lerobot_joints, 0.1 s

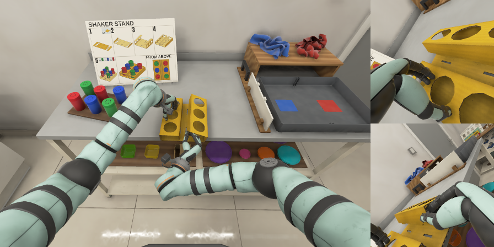R joints 62 8 -93 74 37 -148 -94, 524 -15 865, 98 18 0, 18 -98 0, 0, tips 16 34 104, 17 43 106, 5 41 103. L joints 54 13 -21 70 51 -84 30, 629 61 868, 1 0 -100, -90 44 -1, 55, tips 13 -7 104, 18 -75 105, 4 -74 105. Torso joints 246. Base. Head 0 42. Camera 137 0 1369, 66 0 -75, 0 -100 0
{"right_j1.pos": 61.7, "right_j2.pos": 8.3, "right_j3.pos": -93.4, "right_j4.pos": 74.5, "right_j5.pos": 36.7, "right_j6.pos": -147.9, "right_j7.pos": -94.4, "right_grip.pos": 0, "right_thumb_x.pos": 15.8, "right_thumb_y.pos": 33.6, "right_thumb_z.pos": 104.3, "right_index_x.pos": 17.3, "right_index_y.pos": 43.0, "right_index_z.pos": 105.5, "right_middle_x.pos": 5.5, "right_middle_y.pos": 41.3, "right_middle_z.pos": 102.9, "left_j1.pos": 54.4, "left_j2.pos": 12.9, "left_j3.pos": -21.1, "left_j4.pos": 70.3, "left_j5.pos": 50.7, "left_j6.pos": -83.7, "left_j7.pos": 29.8, "left_grip.pos": 68, "left_thumb_x.pos": 13.1, "left_thumb_y.pos": -6.7, "left_thumb_z.pos": 104.1, "left_index_x.pos": 17.9, "left_index_y.pos": -75.1, "left_index_z.pos": 105.4, "left_middle_x.pos": 3.5, "left_middle_y.pos": -73.7, "left_middle_z.pos": 104.7, "t1.pos": 245.6, "forward.pos": 0.0, "left.pos": 0.0, "turn_left.pos": 0.0, "pan.pos": -0.1, "tilt.pos": 42.0}

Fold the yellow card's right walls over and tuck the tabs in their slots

{"right_j1.pos": 62.9, "right_j2.pos": 5.0, "right_j3.pos": -98.1, "right_j4.pos": 67.9, "right_j5.pos": 37.7, "right_j6.pos": -148.0, "right_j7.pos": -101.2, "right_grip.pos": 0, "right_thumb_x.pos": 17.7, "right_thumb_y.pos": 72.5, "right_thumb_z.pos": 78.3, "right_index_x.pos": 14.8, "right_index_y.pos": 15.5, "right_index_z.pos": 88.0, "right_middle_x.pos": 4.2, "right_middle_y.pos": 32.5, "right_middle_z.pos": 97.5, "left_j1.pos": 53.9, "left_j2.pos": 12.8, "left_j3.pos": -21.5, "left_j4.pos": 69.3, "left_j5.pos": 50.4, "left_j6.pos": -82.4, "left_j7.pos": 29.0, "left_grip.pos": 72, "left_thumb_x.pos": 12.5, "left_thumb_y.pos": -4.6, "left_thumb_z.pos": 104.7, "left_index_x.pos": 18.1, "left_index_y.pos": -74.3, "left_index_z.pos": 105.5, "left_middle_x.pos": 3.6, "left_middle_y.pos": -74.1, "left_middle_z.pos": 104.8, "t1.pos": 245.1, "forward.pos": 0.0, "left.pos": 0.0, "turn_left.pos": 0.0, "pan.pos": -0.1, "tilt.pos": 42.0}
